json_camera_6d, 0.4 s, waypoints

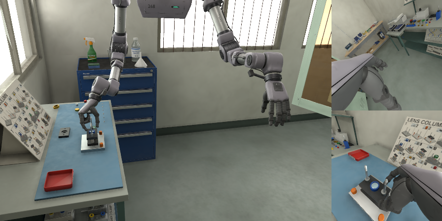R -373 81 1303, 24 97 8, -86 25 -45, 26, tips 15 18 124, 23 74 126, 5 43 73, -11 40 65, -27 37 59. L 408 23 1038, -3 91 41, 0 -41 91, 96, tips 15 12 123, 26 -105 124, 5 -106 125, -16 -106 122, -40 -102 103. Base. Camera 703, 3 -91 -41
{"right": {"position": [-0.373, 0.081, 1.303], "rotation": [0.458, -0.046, -0.888, -0.855, 0.250, -0.454], "gripper": 0.026, "thumb": [0.015, 0.018, 0.124], "index": [0.023, 0.074, 0.126], "middle": [0.005, 0.043, 0.073], "ring": [-0.011, 0.040, 0.065], "little": [-0.027, 0.037, 0.059]}, "left": {"position": [0.408, 0.023, 1.038], "rotation": [-1.000, -0.025, -0.016, -0.004, -0.410, 0.912], "gripper": 0.096, "thumb": [0.015, 0.012, 0.123], "index": [0.026, -0.105, 0.124], "middle": [0.005, -0.106, 0.125], "ring": [-0.016, -0.106, 0.122], "little": [-0.040, -0.102, 0.103]}, "base": [0.000, 0.000, 0.000]}

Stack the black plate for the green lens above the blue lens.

{"right": {"position": [-0.372, 0.055, 1.291], "rotation": [0.458, -0.046, -0.888, -0.855, 0.249, -0.454], "gripper": 0.026, "thumb": [0.015, 0.018, 0.124], "index": [0.023, 0.074, 0.126], "middle": [0.005, 0.043, 0.074], "ring": [-0.011, 0.040, 0.066], "little": [-0.027, 0.037, 0.059]}, "left": {"position": [0.408, 0.023, 1.037], "rotation": [-1.000, -0.025, -0.016, -0.004, -0.410, 0.912], "gripper": 0.096, "thumb": [0.015, 0.012, 0.123], "index": [0.026, -0.105, 0.124], "middle": [0.005, -0.106, 0.125], "ring": [-0.016, -0.106, 0.122], "little": [-0.040, -0.102, 0.103]}, "base": [0.000, 0.000, 0.000]}
